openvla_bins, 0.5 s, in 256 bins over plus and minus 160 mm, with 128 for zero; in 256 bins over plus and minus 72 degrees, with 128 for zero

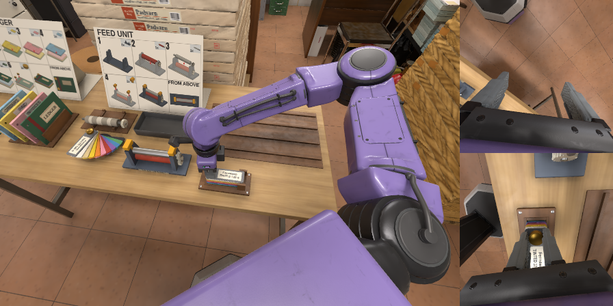R -60 55 627, 0 56 83, -1 -83 56, 25. L -516 181 316, 0 56 83, -89 38 -25, 94. Base. Head -27 56. Camera 616, 0 -56 -83

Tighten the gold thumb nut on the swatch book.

128 128 129 128 134 137 50 128 128 128 128 128 128 255 128 128 128 128 128
